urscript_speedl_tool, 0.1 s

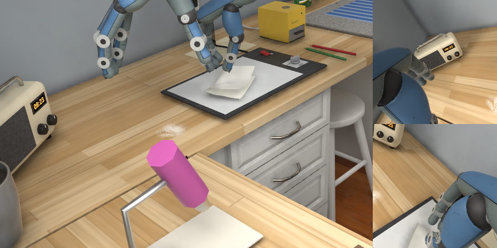R 31 507 1265, -4 100 -6, -91 -1 42, 18, tips 27 53 198, 37 97 199, 7 96 199, -22 97 194. L -96 357 953, 0 100 0, 100 0 -8, 154, tips 27 17 196, 37 -167 198, 7 -168 200, -22 -169 194. Camera 1368, -5 47 88, 99 11 0

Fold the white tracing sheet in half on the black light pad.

speedl(in_tool([0.035, -0.009, 0.037, 0.11, 0.02, 0.04]), a=5) # right
rq_move(235) # right
set_thumb([0.001, 0.076, -0.020]) # right
set_index([0.000, -0.048, -0.010]) # right
set_middle([0.000, -0.018, -0.010]) # right
set_ring([0.000, 0.000, 0.000]) # right
speedl(in_tool([0.000, 0.000, 0.000, 0.00, 0.00, 0.00]), a=5) # left
rq_move(0) # left
set_thumb([0.000, 0.000, 0.000]) # left
set_index([0.000, 0.000, 0.000]) # left
set_middle([0.000, 0.000, 0.000]) # left
set_ring([0.000, 0.000, 0.000]) # left
